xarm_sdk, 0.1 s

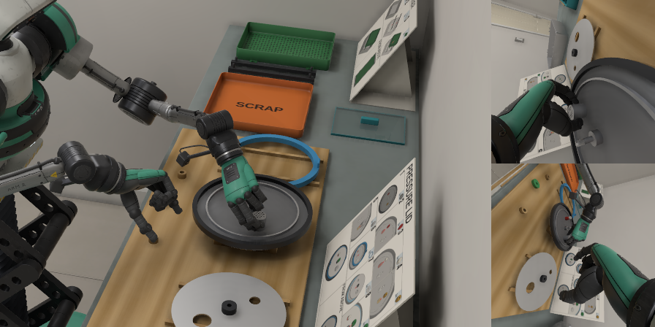R 475 -267 213, 60 -14 -79, 27 96 4, 50, tips 15 3 124, 15 93 125, 6 43 74, -10 40 66, -22 39 60. L 625 -54 92, 60 7 -79, -12 99 0, 29, tips 15 -22 124, 24 -66 125, 6 -66 125, -10 -43 56, -22 -42 51. Base. Camera 781 -1453 1149, -11 83 -55, 98 17 6
right.set_servo_cartesian([475.1, -267.0, 213.0, 176.9, 37.8, 162.2])
right.set_gripper_position(441)
right.move_thumb(14.8, 3.5, 124.4)
right.move_index(14.8, 93.2, 125.2)
right.move_middle(6.0, 43.3, 74.3)
right.move_ring(-10.0, 40.1, 65.8)
right.move_little(-21.5, 38.8, 59.7)
left.set_servo_cartesian([625.2, -54.3, 91.6, -180.0, 37.4, -173.0])
left.set_gripper_position(256)
left.move_thumb(15.0, -22.2, 124.2)
left.move_index(23.7, -66.0, 125.1)
left.move_middle(6.2, -66.0, 125.0)
left.move_ring(-10.1, -43.4, 55.5)
left.move_little(-21.9, -41.8, 51.2)
base.move(0.0, 0.0, 0.0)

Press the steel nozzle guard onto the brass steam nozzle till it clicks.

right.set_servo_cartesian([493.7, -215.9, 204.1, 171.7, 34.2, 153.6])
right.set_gripper_position(289)
right.move_thumb(14.8, 16.5, 124.4)
right.move_index(14.8, 80.2, 125.2)
right.move_middle(6.0, 43.2, 74.9)
right.move_ring(-10.2, 40.4, 65.9)
right.move_little(-20.6, 38.6, 59.7)
left.set_servo_cartesian([625.6, -53.4, 93.2, -179.9, 37.4, -173.0])
left.set_gripper_position(278)
left.move_thumb(15.0, -21.2, 124.2)
left.move_index(23.6, -67.5, 125.4)
left.move_middle(6.2, -67.6, 125.3)
left.move_ring(-10.3, -43.7, 55.3)
left.move_little(-21.4, -41.6, 51.4)
base.move(0.0, 0.1, 0.0)
